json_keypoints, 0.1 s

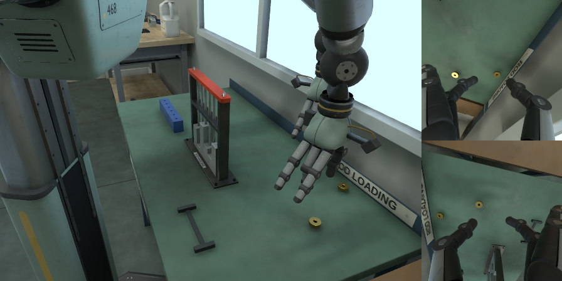R 522 -22 188, 0 -1 -100, -71 -70 0, 52, tips 0 -36 145, 23 101 131, 0 33 146, -23 103 129. L 565 217 182, 6 -5 -100, 63 78 0, 52, tips 0 36 144, 23 -99 132, 0 -33 147, -23 -98 133. Base. Camera 367 -562 570, -12 86 -49, 99 13 -1
{"right": {"points": [521.4, -20.6, 308.4, 547.1, 3.6, 188.2, 495.9, -46.7, 188.5], "thumb": [0.0, -36.2, 144.9], "index": [23.0, 101.2, 130.5], "middle": [0.0, 33.4, 146.3], "ring": [-23.0, 103.0, 128.7]}, "left": {"points": [558.4, 222.9, 301.6, 587.8, 245.2, 181.9, 543.0, 189.2, 181.9], "thumb": [0.0, 35.9, 144.5], "index": [23.0, -98.9, 132.4], "middle": [0.0, -33.5, 146.5], "ring": [-23.0, -97.9, 133.3]}, "base": [0.0, 0.0, 0.000]}

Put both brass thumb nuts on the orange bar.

{"right": {"points": [521.4, -18.7, 284.5, 542.9, 9.1, 164.3, 500.2, -48.6, 164.8], "thumb": [0.0, -35.8, 144.9], "index": [23.0, 102.8, 129.0], "middle": [0.0, 33.2, 146.5], "ring": [-23.0, 102.9, 128.8]}, "left": {"points": [563.3, 220.2, 279.4, 590.0, 245.9, 159.7, 554.4, 183.6, 159.9], "thumb": [0.0, 35.6, 144.5], "index": [23.0, -103.5, 127.9], "middle": [0.0, -33.8, 146.6], "ring": [-23.0, -102.1, 129.3]}, "base": [0.2, -0.1, 0.000]}
